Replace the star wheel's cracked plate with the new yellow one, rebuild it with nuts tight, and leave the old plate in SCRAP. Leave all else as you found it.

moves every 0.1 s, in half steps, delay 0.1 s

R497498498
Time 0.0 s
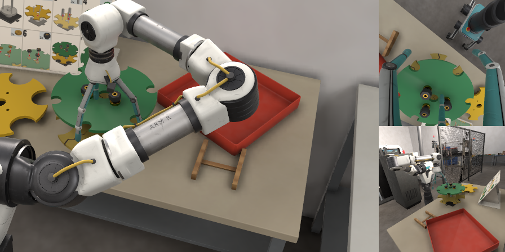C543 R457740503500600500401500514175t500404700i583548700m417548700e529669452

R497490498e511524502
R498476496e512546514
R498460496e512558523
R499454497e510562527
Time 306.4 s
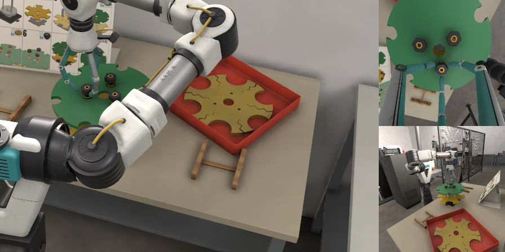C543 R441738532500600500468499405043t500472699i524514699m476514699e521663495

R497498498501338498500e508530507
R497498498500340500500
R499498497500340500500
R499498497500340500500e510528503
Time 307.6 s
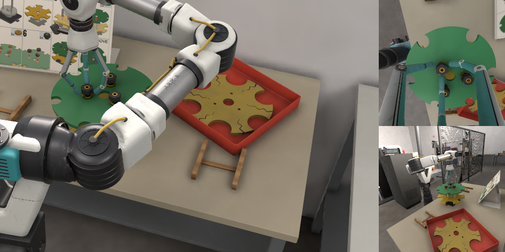C543 R441738532500600500571500571044t500472699i525514700m476514699e522675499

R497498498500340500500t500510500i490495500m509495500e503518502
R497498498500358500500t500502500i496498499m504498499
R498498499500394500500t500508498i489494496m511493497
R498498499500458500500t500513495i482489492m519489492
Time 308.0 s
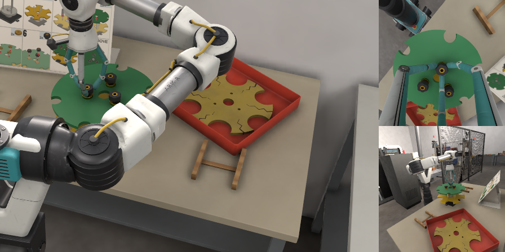C543 R441738532500600500491500600031t500478699i518511700m481511700e522678499

R498498496500536500500t500518494i477487491m523487491
R498498496500600500500t500516495m523489491
R498496496500638500500t500515495e504486493
R497496498500654500500i478487491m522487491
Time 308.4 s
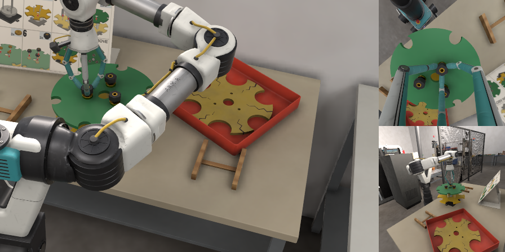C543 R441738532500600500492500600026t500481698i517510698m483510698e522678499

R497496498500660500500e502478492
R497496498500660500500
R497496498500662500500
R497496498500662500500e502476492
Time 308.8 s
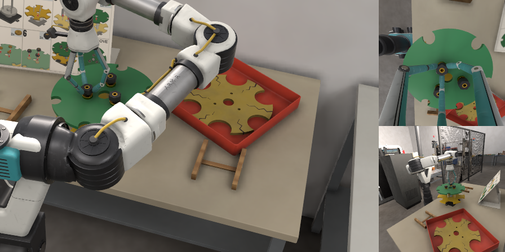C543 R441738532500600500571500571026t500481698i517510698m483510698e522675499

R497496498500662500500
R497496498500660500500
R498498496500660500500
R497496498500662500500t500514496i477488491m521487492e501478491
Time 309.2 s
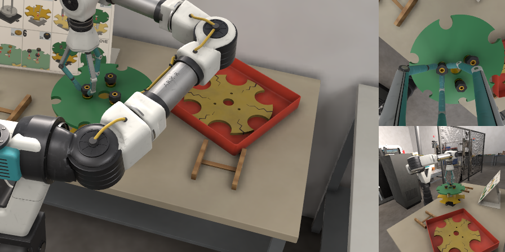C543 R441738532500600500599500489026t500481698i517510698m484510698e522671498

R497496498500662500500
R497496498500662500500
R497498498500662500500e503472488
R498498496500662500500i476489491
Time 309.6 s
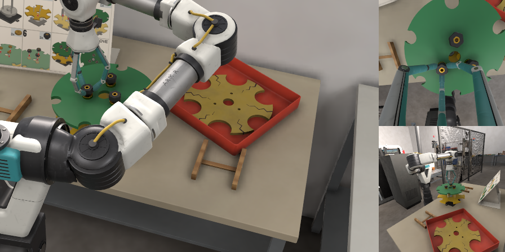C543 R441738532500600500553500415026t500481698i517509698m484510698e522668497

R497498498500660500500
R497498498500660500500
R497498498500660500500e497472489
R497496498500662500500
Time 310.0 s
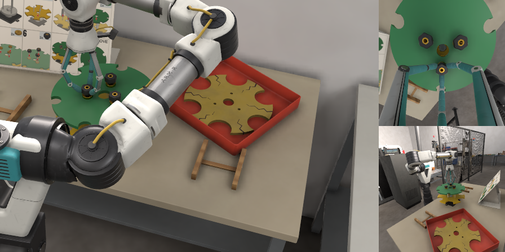C543 R441739532500600500467500405026t500481698i517509698m484509698e521663495

R497496498500662500500
R497496498500662500500
R498498496500662500500e497468486
R497498498500642500500t500508498i487494496m512493496
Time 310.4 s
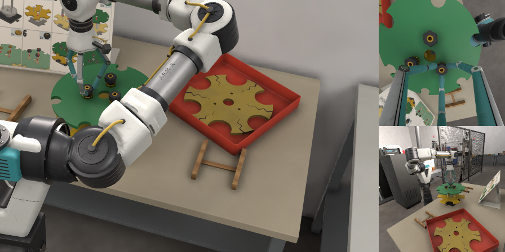C543 R441739532500600500406500466026t500480698i516509698m483509698e520658494

R498496496500604500500t500501500i499499500m501499500
R498498499500562500500t500499500i501500500m500501500
R499498497500532500500t500499500i502501500m499501500
Rt500498500
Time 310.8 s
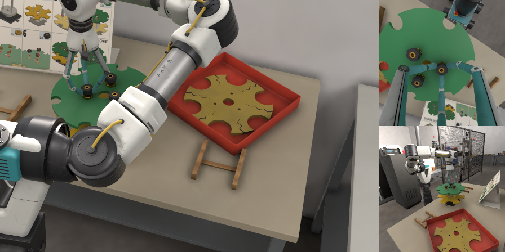C543 R441738532500600500405500530029t500479699i518510699m482510699e519653492

Rt500498500i502502500m498500500
Rt500495500i504503500m495502500
Ri505503501m494503500
Rt500497501m496503500
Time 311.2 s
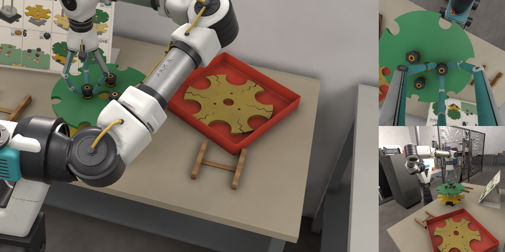C543 R441739532500600500407500536038t500474699i521512699m478512699e519653492

R497498498500480500500t500498501
R497498498500434500500i501501500
R497498498500388500500
R498498499500358500500e512532507
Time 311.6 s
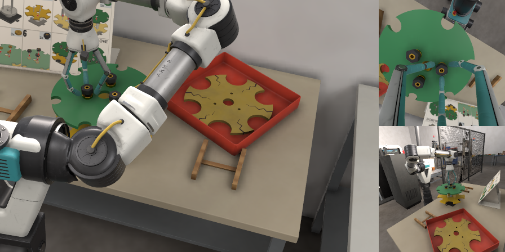C543 R441738532500600500403500525043t500472699i524514700m475514699e519654492

R498498499500346500500
R498498499501342498500
R497498498501340498500
R498498499501338498500e509532508
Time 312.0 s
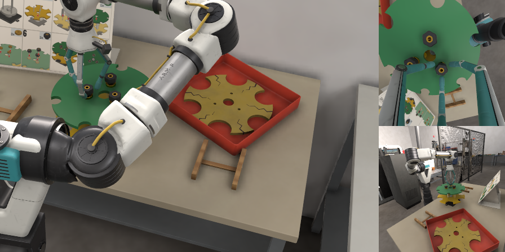C543 R441738532500600500415500447044t500472700i524514699m475514699e521659494

R497498498500338500500
R498498499500338500500
R497498498500340500500e509528505
R497498498500340500500
